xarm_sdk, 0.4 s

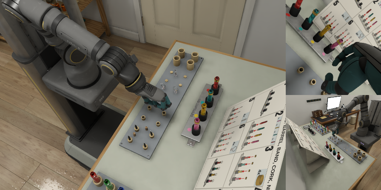R 464 -56 954, 0 0 -100, 99 13 0, 10, tips 15 23 90, 15 56 92, 6 36 62. Base. Camera 731 -416 1636, -39 45 -80, 84 53 -12
arm.set_servo_cartesian([464.4, -55.6, 954.1, 179.7, 0.1, 97.3])
arm.set_gripper_position(109)
arm.move_thumb(14.6, 23.0, 90.5)
arm.move_index(14.8, 55.5, 91.9)
arm.move_middle(5.6, 36.5, 62.1)
base.move(0.0, 0.0, 0.0)

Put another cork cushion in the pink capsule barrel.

arm.set_servo_cartesian([422.1, -133.0, 916.5, 180.1, 0.1, 98.7])
arm.set_gripper_position(116)
arm.move_thumb(14.7, 22.3, 90.5)
arm.move_index(14.8, 55.3, 91.8)
arm.move_middle(5.6, 36.5, 62.2)
base.move(0.1, 0.0, 0.0)
